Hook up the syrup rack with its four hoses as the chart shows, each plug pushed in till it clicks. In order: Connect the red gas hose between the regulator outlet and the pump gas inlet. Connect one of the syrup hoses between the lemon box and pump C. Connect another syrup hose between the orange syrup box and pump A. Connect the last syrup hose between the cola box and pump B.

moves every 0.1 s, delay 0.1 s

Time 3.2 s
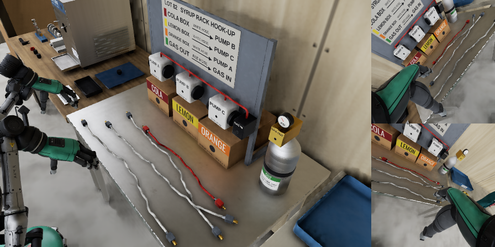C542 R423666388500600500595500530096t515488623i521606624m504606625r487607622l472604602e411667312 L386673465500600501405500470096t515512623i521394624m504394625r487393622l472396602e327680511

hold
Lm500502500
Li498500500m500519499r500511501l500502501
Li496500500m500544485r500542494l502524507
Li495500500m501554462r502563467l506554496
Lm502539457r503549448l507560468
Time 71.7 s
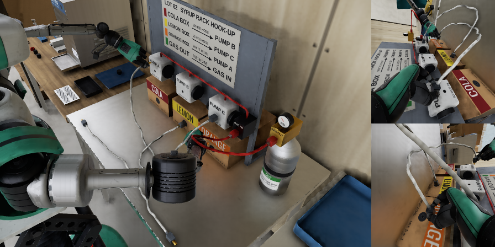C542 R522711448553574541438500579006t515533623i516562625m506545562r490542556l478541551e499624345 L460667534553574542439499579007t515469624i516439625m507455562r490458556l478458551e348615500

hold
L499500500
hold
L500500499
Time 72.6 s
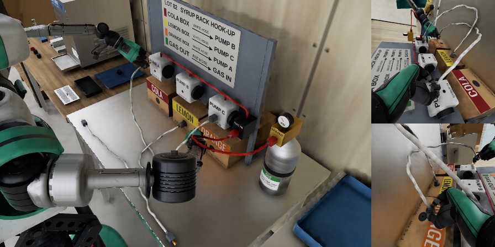C542 R522711449553574541438500579006t515533623i516562625m506545562r490542556l478541551e499625346 L460667534553574542439499579007t515469624i516439625m507455562r490458556l478458551e348615500

R505524501498500503500 L503525501497501504500e514503502
R506522503t507539480i509459476r500501500 L504523502497501503500
R507514504499500501500 L503516503
R506508503 L501509502
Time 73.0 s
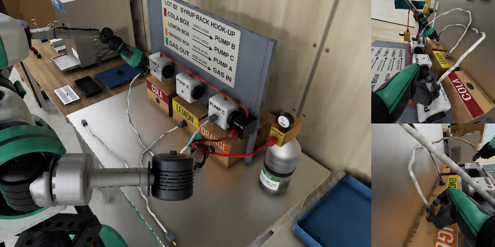C542 R524721449550577539438500579006t516532624i515562625m506545562r490543556l478541551e498630351 L461677534550578538440500580007t515469624i516439625m507455562r490458556l478458551e354617501

R505501503 L502502501
R502500502 L503500500
R501500502 L502500500
L500500501500500501500
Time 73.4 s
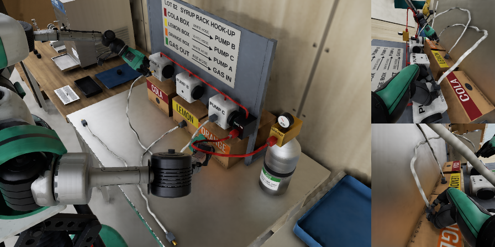C542 R526722451550577539438500579006t517532624i515562625m506545562r490543556l478541551e497631353 L462679535550578537440500580007t515469624i516439625m507455562r490458556l478458551e355618501

hold
hold
hold
hold
L500499499
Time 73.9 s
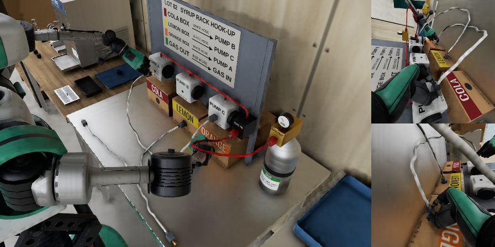C542 R526722451550577539438500579006t517532624i515562625m507545562r490543556l478541551e497631353 L462679535549579537440499580007t515469624i516439625m507455562r490458556l478458551e355617501

hold
Rt503539480 L500499499
hold
hold
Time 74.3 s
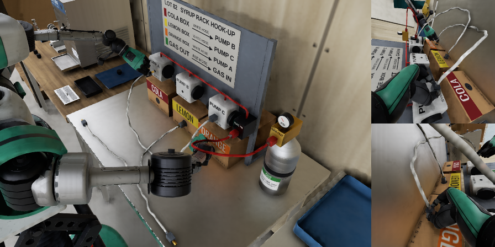C542 R526722451550577539438500579006t516532624i515562625m507545562r490543556l478541551e497631353 L462679535549579537440499580007t515469624i516439625m507455562r490458556l478458551e355617501

Lt507461479i509540476r500499500
R499499499 L500499501500500499500
R499499499501500499500 L499499502501500499500
R499499499 L499499503501500499500
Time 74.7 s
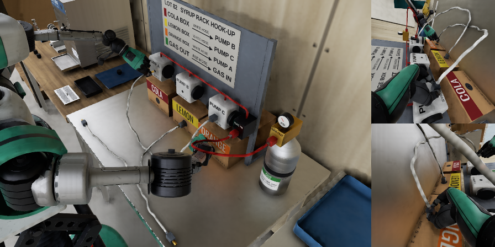C542 R526722451550577540438500579006t516532624i515562625m507545562r490543556l478541551e497631352 L462678535550578538440500580007t517469623i515439625m507455562r490457556l478458551e355618501

R499499498501499499500 L499499502501500499500
hold
hold
Lt503461480
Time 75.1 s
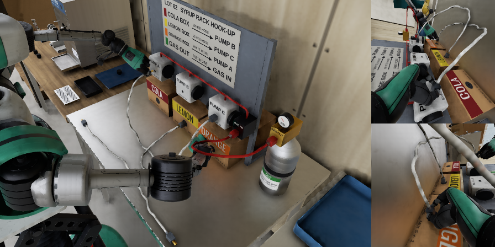C542 R526722450551576541438500578006t516532624i515562625m507545562r490543556l478541551e497632351 L462678536551577539440499580007t518468623i515439625m507455562r490457556l478458551e354618501

hold
hold
hold
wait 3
Rt503539480i509459475 L500500500501500499500
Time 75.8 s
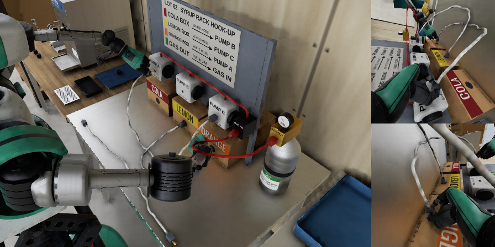C542 R526722450551576541438500578006t516532624i515562625m507545562r490543556l478541551e497632351 L462678536551577539440499580007t518469624i515439625m507455562r490457556l478458551e354618501

hold
hold
L500500499
Lt502461480
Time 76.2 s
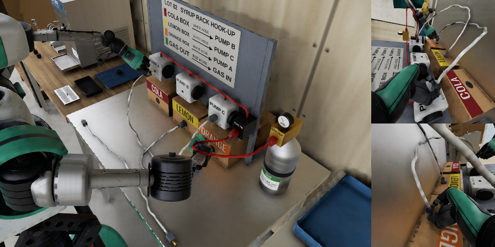C542 R526722450551576541438500578006t515532624i515562625m507545562r490543556l478541551e497632351 L462679536551576539440499580007t518469624i515439625m507455562r490457556l478458551e354618501

hold
hold
hold
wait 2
R501501502500499500500 L501499501500504500500
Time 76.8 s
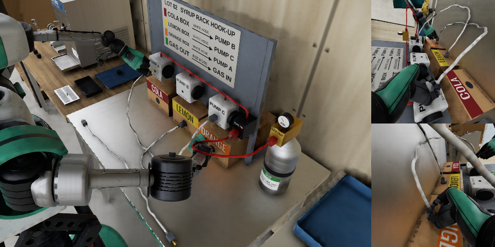C542 R526722450551576541438500578006t515532624i515562625m506545562r490543556l478541551e497632351 L462679536551576539440499580007t517468623i515439625m507455562r490457556l478458551e354618501

R502501505500498500500 L503499502499507501500
R502501505500498500500 L504500502499505501500
R503501504 L504501502
R502501503 L503501501
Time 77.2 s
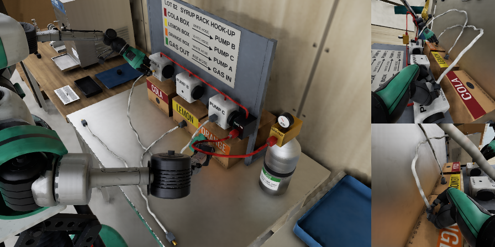C542 R527722452550576542436500577006t515532624i515562625m506545562r490543556l478541551e497633353 L464679536553577535445499584007t517468623i515439625m507455562r490457556l478458551e358619501

R501500503 L503501501
R501499503 L503501501
R502499503 L503500502t502461481i509541475
R503499503 L503500502
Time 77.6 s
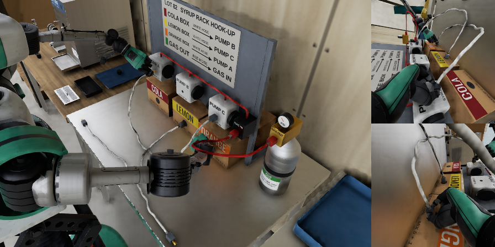C542 R527722453550576542436500577006t516532624i515562625m506545562r490543556l478541551e496633355 L465679537553577535445499584007t517468623i515439625m507455562r490457556l478458551e359619501

L503500502
R503499502
hold
hold
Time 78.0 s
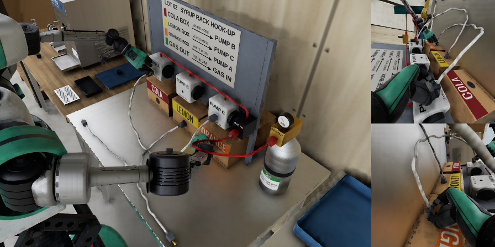C542 R528722453550576542436500577006t516532624i515562625m506545562r490543556l478541551e496633355 L465679537553577535445499584007t517469624i515439625m507455562r490457556l478458551e360620501

R505500504 L504500504
R508500506 L507499507
R510500506 L508500508e510506500
R511499506 L507500508e509508500
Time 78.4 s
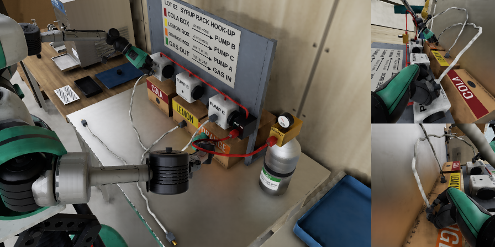C542 R529722454549576542436500577006t517532624i516562625m506545562r490543556l478541551e496633357 L466679538553577535445499584007t517469624i516439625m507455562r490457556l478458551e362621501

R512499506 L508501509
R513500506 L509502510t500462481
R514501506 L509502510
R513501506t503540479i508460477 L508502510
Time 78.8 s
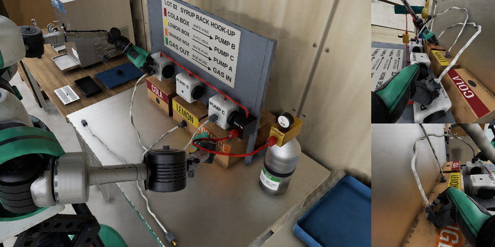C542 R530722454549576542435499576006t518532624i516562625m506545562r490543556l478541551e495634359 L467679539553577535446500584007t518468624i516438625m507455562r490457556l478458551e364622501

hold
Lt503461479i508541476
R507501503 L504501505
R503501501 L501500501
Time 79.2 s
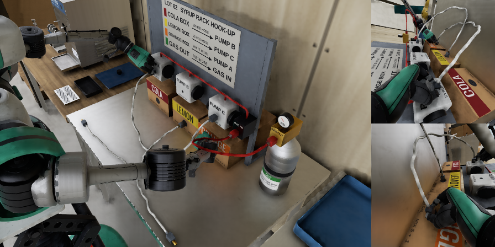C542 R530722455549576542435499576006t519532624i516562625m506545562r490543556l478541551e495634359 L467679539553577535446500584006t518467623i516437625m507455562r490457556l478458551e364622501

R500501500 L500500498
R499501499 L499500497
R499501499 L499500497
hold
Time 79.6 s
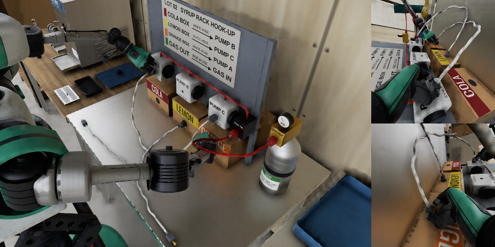C542 R530722454550576542436500577007t518532624i516562625m506545562r490543556l478541551e496633357 L467679539553577535445499584006t517468623i516438625m507455562r490457556l478458551e362622501

hold
Rt503532486i506468485 L500500498500501500500t502470487i506532485
R500500500t501511497i502488497 Lt501489497i502512497
R500500501t500499500i500501500 L500500499t500501500i500499500
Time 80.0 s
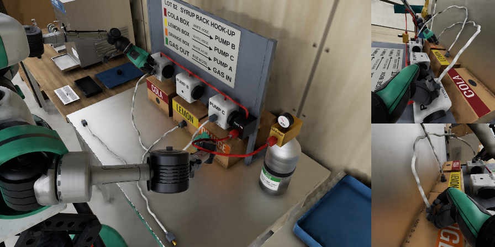C542 R530722454550576542436500577007t517531624i516562625m506545562r490543556l478541551e496633357 L467679539553577535446499584008t517469624i515438625m507455562r490457556l478458551e362622501

Rt500499500i500501500 Li500499500
Rt500499499i500502499 Lt500501499i500498499
Rt500499500i500502500 Lt500501500i500498500
Rt500494500i500506500m500500502r500499501l500499501 Lt500505500i500494500m500500502r500501501l500501501
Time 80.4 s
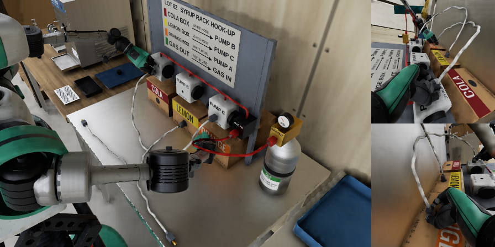C542 R530723455550576542436500577012t517528624i515565625m506545562r490543556l478541551e496633357 L467679538553577535446499584012t516472624i515435625m507455562r490457556l478458551e362622501

Rt499493500i500507500r500499502l500499504 Lt500507500i500494500m500501506r500501504l500500503
Rt499495500i500504500m500498507r500498506l500499503 Lt499505500i500496500l501502505
Rt499499500m500498508r500499504l501499505 Lt499502500m500500506r500501507l500501503
Rt499501500m500499508r500499506l501499504 Lm500500506l501502503
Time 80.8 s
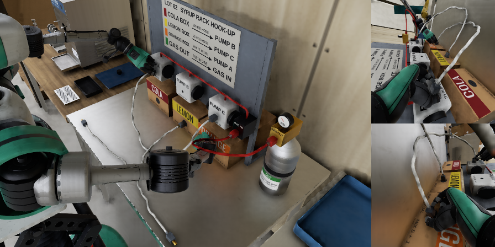C542 R530723455550576542436500577020t516522624i515571625m507543569r490541561l478540555e496633357 L467679538553577535446499584020t516478624i515429625m507456569r490459561l478460555e362622501

Rr500499505l501499504 Lt499499500m500501505r500501504l501501503
R500498501r500499503 L500498501m500500502r500500502
R499494499r500500502 L498492500m500500501l500500502
R495489496m500500501 L495484497r500500501
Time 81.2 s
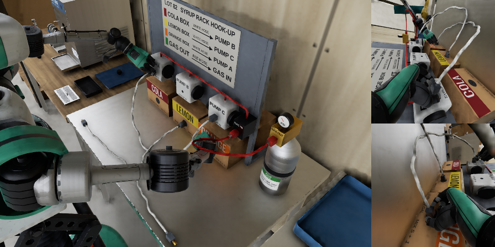C542 R529722455550576542436500577019t516523624i515571625m507543573r490540565l479539559e496633357 L467678539553577535446499584019t515477624i515429625m507456573r490460566l479461558e361622501

R487485486 L488478491l500500501
R478484477500501500500 L479477486500499500500
R470488470500507500500 L466483481500494500500
R465494467500514500500 L457492478500489500500
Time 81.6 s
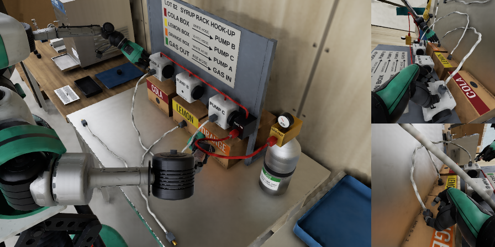C542 R521716446552576540439500579019t516523624i515571625m507543574r490540566l479539559e499627344 L458670534552577537443499582019t515477624i515429625m507456574r490460566l478461559e348618500

R464498468500517500500 L454501479500485500500
R467498471500518500500e496514465 L457506482500482500500
R471499474500519500500e495513474 L460510484500481500500
R473499476500519500500e494515481 L463512486500481500500
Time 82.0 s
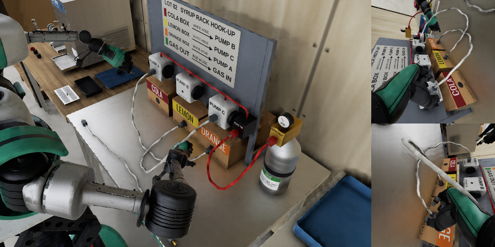C542 R507715433560576525462500592019t516523624i515571625m507543574r490540566l479539559e497633328 L439672526541576550424499565019t515477624i515429625m507456574r490460566l478461559e325619492

R475500475499519500500 L463513488500481500500
R477500475499519499500 L463514490500480500500
R479500474500519499500 L463514490500480500500e470504474
R480501473500519499500e497509494 L464514489501481500500e473506474
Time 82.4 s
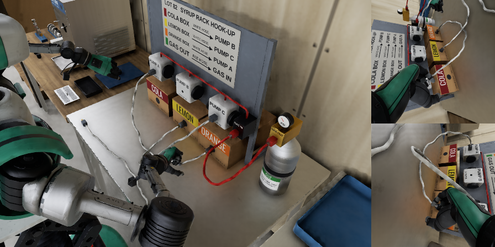C542 R498715422565576508489500599019t516523624i515571625m507543574r490540566l479539559e495639323 L423677522526576559409499541019t515477624i515429625m507456574r490460566l478461559e311620482

R482502471499519500500e495511497 L465516488501481500500e475508474
R485500471499519499500 L467516488501480500500
R487502468499520499500 L468521488500480500500
R489500467500520499500 L471521489501480500500
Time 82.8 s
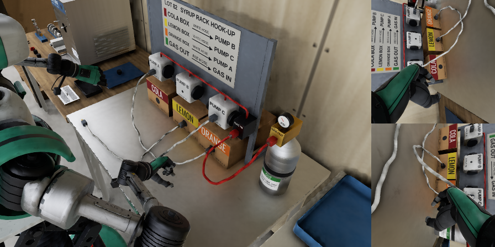C542 R491715409564576489517500599018t516523624i515571625m507543574r490540566l479539559e492643321 L408685517508576565401499514019t515477624i515429625m507456574r490460566l478461559e301624472

R492500466500519500500 L472523488501480500500
R494500465499519500500 L473524488501480500500e495505490
R496499464499519499500 L474526488501480500500e498498498
R498499464499519499500 L476528489501480500500e505495509
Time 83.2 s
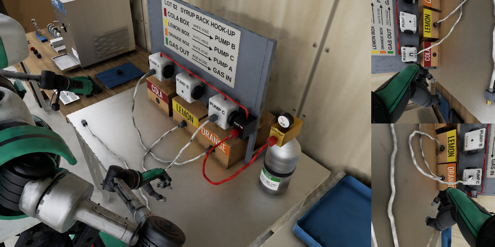C542 R487715393559576472543500590019t516523624i515571625m507543574r490540566l479539559e490646317 L395695512489575565401499485019t515477624i515429625m507456574r490460566l478461559e298626467

R501501465499519500500 L478529489501481500500e511495517
R503504465499519500500 L478533489500481500500e520494527
R505507465499519500500 L480536493500480500500e532495538
R507511465499519500500 L484538497500480500500e545496547
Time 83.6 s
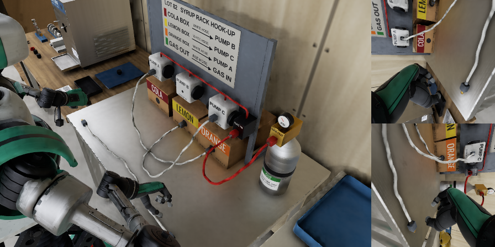C542 R488716378549576457566500575019t516523624i515571625m507543574r490540566l479539559e488647312 L385709508472575560409500458019t515477624i515429625m507456574r490460566l478461559e306624477

R509514469499517500500 L492536503501483500500e554500547
R510515475499514499500 L499532506501487501500e553504538
R506510485499508499500 L502519505500492501500e533506520
R502503495500503500500 L502507501
